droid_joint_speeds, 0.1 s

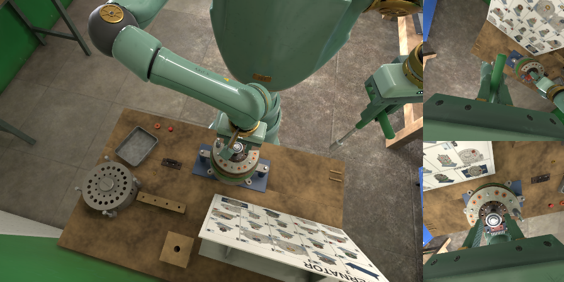R joints 99 15 -106 104 -117 89 -119, 403 -21 961, 0 0 -100, 1 -100 0, 47. L joints 144 51 -118 124 152 -102 116, 359 220 1172, 0 0 -100, 34 -94 0, 14. Torso joints 359. Base. Camera 675 -20 1574, -40 -11 -91, -28 96 0

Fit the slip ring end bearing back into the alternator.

[0.25, 0.19, 0.10, 0.09, 0.19, 0.16, -0.13, 0.47, 0.00, -0.01, 0.00, 0.00, 0.00, 0.00, 0.00, 1.00, 0.000, 0.000, 0.000, 0.00]
